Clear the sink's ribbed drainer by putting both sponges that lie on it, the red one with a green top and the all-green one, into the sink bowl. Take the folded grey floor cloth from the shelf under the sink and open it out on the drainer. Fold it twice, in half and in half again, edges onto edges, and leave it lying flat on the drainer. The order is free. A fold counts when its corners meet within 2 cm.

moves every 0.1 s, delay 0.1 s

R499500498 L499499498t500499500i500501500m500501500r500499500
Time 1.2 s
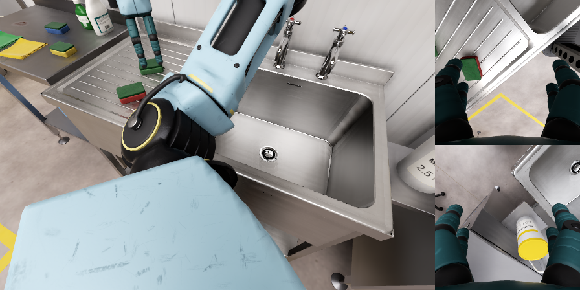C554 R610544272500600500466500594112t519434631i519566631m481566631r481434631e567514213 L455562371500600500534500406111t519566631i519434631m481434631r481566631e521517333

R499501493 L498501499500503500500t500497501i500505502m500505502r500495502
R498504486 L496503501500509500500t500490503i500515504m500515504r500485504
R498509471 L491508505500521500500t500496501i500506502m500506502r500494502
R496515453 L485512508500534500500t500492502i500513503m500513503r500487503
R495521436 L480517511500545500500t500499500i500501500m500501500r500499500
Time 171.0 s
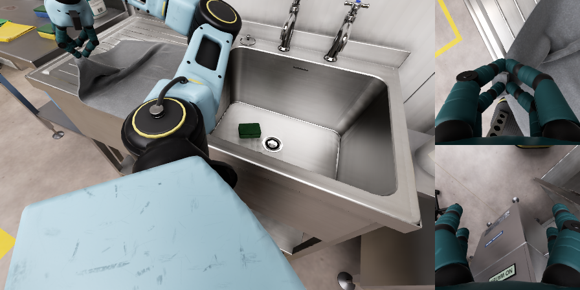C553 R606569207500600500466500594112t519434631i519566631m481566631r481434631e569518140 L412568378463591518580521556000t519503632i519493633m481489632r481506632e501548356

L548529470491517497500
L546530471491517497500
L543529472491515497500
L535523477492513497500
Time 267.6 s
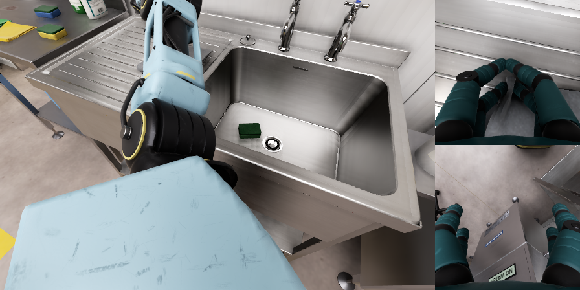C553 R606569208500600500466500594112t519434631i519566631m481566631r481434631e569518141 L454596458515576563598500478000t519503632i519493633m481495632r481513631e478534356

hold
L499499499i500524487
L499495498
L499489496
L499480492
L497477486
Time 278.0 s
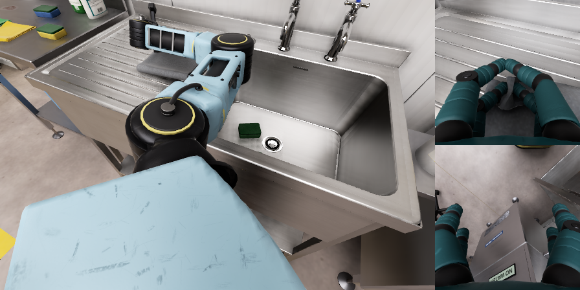C553 R606569207500600500466500594112t519434631i519566631m481566631r481434631e569518140 L449591447507544589600500492000t519503632i519493633m481495632r481513631e507560354

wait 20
L500499500
L501499501498500500500
L502499504496500500500
L503499507495500501500
L503500510493500501500
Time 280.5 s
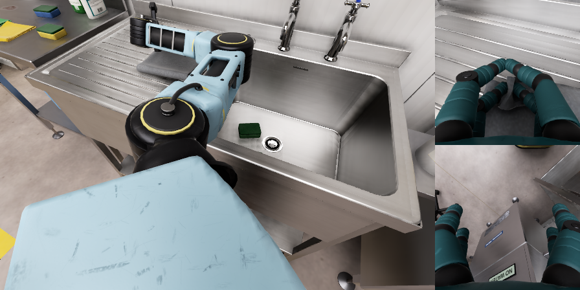C553 R606569207500600500466500594112t519434631i519566631m481566631r481434631e569518140 L450591449507547588600500492000t519503632i519493633m481495632r481513631e506560354

L504500512492500501500
L504500512492500500500
L505500512492500500500
L505500512492500500500
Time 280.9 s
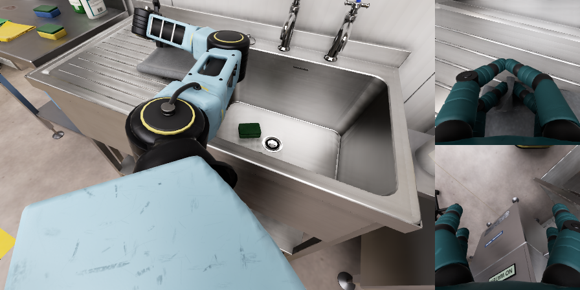C553 R606569207500600500466500594112t519434631i519566631m481566631r481434631e569518140 L451592453507555583600500491000t519503632i519493633m481495632r481513631e504559355

L505500511492500501500
L504499508494501501500
L502499505496500501500
hold
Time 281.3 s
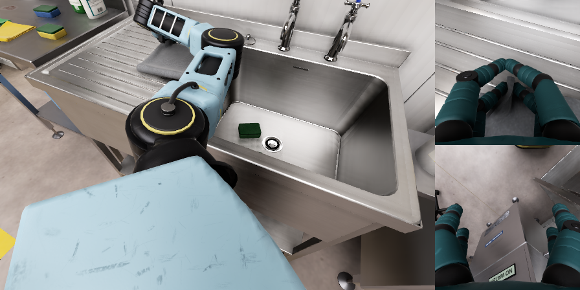C553 R606569207500600500466500594112t519434631i519566631m481566631r481434631e569518140 L453592456507561579600500491000t519503632i519493633m481495632r481513631e501559356

L500499501499500500500
hold
L499499499
hold
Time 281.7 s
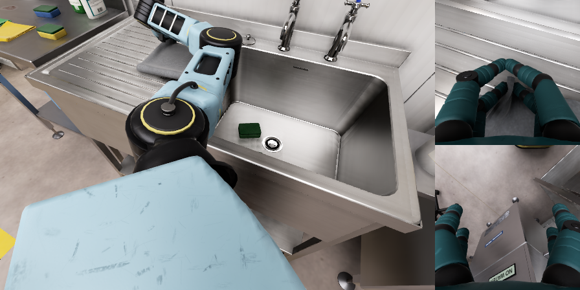C553 R606569207500600500466500594112t519434631i519566631m481566631r481434631e569518140 L453592456507562578600500491000t519503632i519493633m481495632r481513631e500559356

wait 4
L500498498
hold
hold
L500499499
hold
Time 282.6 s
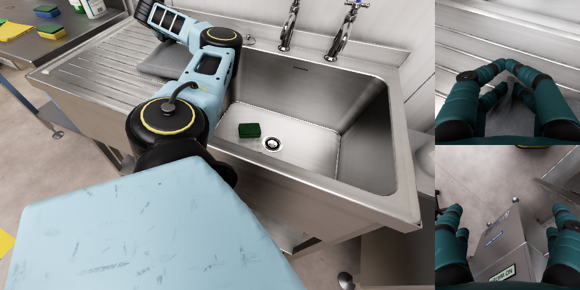C553 R606569207500600500466500594112t519434631i519566631m481566631r481434631e569518140 L453592456507562578600500491000t519503632i519493633m481495632r481513631e500559356

hold
Lm500521488r500480491
Lt500492495i500516491m500513492r500486494
Lt500508498i500498496m500495497r500500498
Lt500520499i500485498m500482499r500510500
Lt500520500i500482500m500481500r500513501
Li500485501m500483500r500512501
